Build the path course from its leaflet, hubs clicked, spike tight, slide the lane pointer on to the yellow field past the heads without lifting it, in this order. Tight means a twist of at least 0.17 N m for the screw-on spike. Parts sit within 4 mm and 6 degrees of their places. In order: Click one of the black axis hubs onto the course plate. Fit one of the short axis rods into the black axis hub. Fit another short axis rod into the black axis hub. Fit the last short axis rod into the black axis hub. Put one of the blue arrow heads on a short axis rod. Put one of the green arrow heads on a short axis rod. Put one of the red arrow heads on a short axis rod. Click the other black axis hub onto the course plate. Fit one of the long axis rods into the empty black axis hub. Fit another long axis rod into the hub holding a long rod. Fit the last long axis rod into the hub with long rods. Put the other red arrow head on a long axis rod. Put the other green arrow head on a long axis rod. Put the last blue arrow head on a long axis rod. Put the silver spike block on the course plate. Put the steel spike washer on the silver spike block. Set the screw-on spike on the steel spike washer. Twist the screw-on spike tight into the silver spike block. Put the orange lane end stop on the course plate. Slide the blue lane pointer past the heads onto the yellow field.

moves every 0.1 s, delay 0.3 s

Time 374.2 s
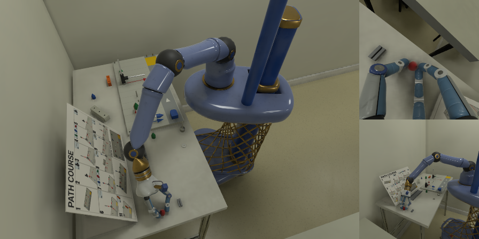C550 R478711316529574440410500457015t500468647i507503648m494503647e493615410

Rt500505498i490495494m509496495
Rt500508497i486493491m513493492
hold
Ri486493492
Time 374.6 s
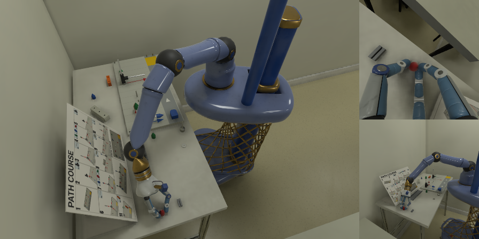C550 R478711316529574439410500457013t500471646i507503648m494503647e493615410

hold
hold
R500495500
R500489502500501499500
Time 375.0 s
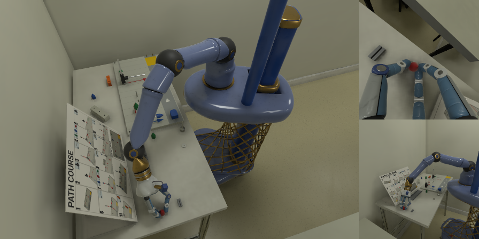C550 R478711316529574439410500457011t500471646i506502647m495502647e493615410

R499475510501504497500
R498463520503508494500
R497456533505515490500t500508497i486493491m514494492
R495456544507520487500t500510497i484492490m515493491
